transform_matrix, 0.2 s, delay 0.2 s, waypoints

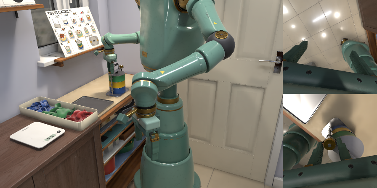R 214 -398 975, 0 0 -100, 10 -100 0, 35. L 383 524 1009, 0 0 -100, 0 -100 0, 110. Base. Camera 660 1142 1489, -36 -84 -40, -91 41 -3
right matrix: 0.995 0.099 0.000 0.214 0.099 -0.995 -0.004 -0.398 0.000 0.004 -1.000 0.975; gripper: 0.035
left matrix: 1.000 0.001 -0.001 0.383 0.001 -1.000 0.000 0.524 -0.001 0.000 -1.000 1.009; gripper: 0.110
base: 0.000 0.000 0.000

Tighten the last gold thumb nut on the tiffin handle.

right matrix: 0.519 0.855 0.001 0.215 0.855 -0.519 -0.001 -0.398 0.000 0.001 -1.000 0.975
left matrix: 1.000 0.001 0.000 0.382 0.001 -1.000 -0.001 0.524 0.000 0.001 -1.000 1.008
base: 0.000 0.000 -0.001
